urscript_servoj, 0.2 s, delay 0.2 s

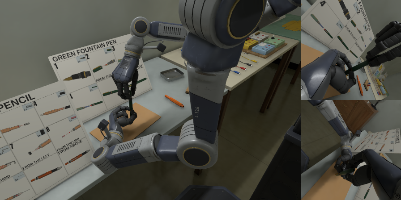R joints -14 48 -46 62 61 -78 -53, 408 166 173, -1 -5 -100, -29 95 -5, 11, tips 14 33 125, 24 60 126, 6 58 126, -10 43 56, -22 42 51. L joints 74 3 -42 54 94 -85 -27, 408 158 98, 3 -100 5, -99 -3 11, 0, tips 18 -35 106, 19 -56 108, 6 -45 63, -10 -43 57, -20 -38 54. Torso joints 674. Base. Camera -101 520 611, 60 -53 -60, -66 -75 0
servoj([-0.2436, 0.8418, -0.8064, 1.0903, 1.0613, -1.3691, -0.9281]) # right
rq_move(226) # right
set_thumb([0.014, 0.033, 0.125]) # right
set_index([0.024, 0.060, 0.126]) # right
set_middle([0.006, 0.058, 0.126]) # right
set_ring([-0.010, 0.043, 0.056]) # right
set_little([-0.022, 0.042, 0.051]) # right
servoj([1.2982, 0.0534, -0.7304, 0.9456, 1.6447, -1.4903, -0.4697]) # left
rq_move(255) # left
set_thumb([0.018, -0.035, 0.106]) # left
set_index([0.019, -0.056, 0.108]) # left
set_middle([0.006, -0.045, 0.063]) # left
set_ring([-0.010, -0.043, 0.057]) # left
set_little([-0.020, -0.038, 0.054]) # left
set_torso([0.674])
set_base([0.000, 0.000, 0.0000])

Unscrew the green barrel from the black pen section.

servoj([-0.2546, 0.6172, -0.8299, 1.4492, 0.3501, -1.2660, 0.1514]) # right
rq_move(221) # right
set_thumb([0.015, 0.032, 0.125]) # right
set_middle([0.006, 0.061, 0.126]) # right
set_ring([-0.010, 0.042, 0.060]) # right
set_little([-0.021, 0.040, 0.056]) # right
servoj([1.2970, 0.0551, -0.7310, 0.9439, 1.6460, -1.4888, -0.4693]) # left
set_thumb([0.020, -0.054, 0.095]) # left
set_index([0.022, -0.039, 0.096]) # left
set_middle([0.006, -0.045, 0.064]) # left
set_ring([-0.010, -0.042, 0.057]) # left
set_little([-0.019, -0.038, 0.054]) # left
set_base([0.000, 0.000, -0.0001])
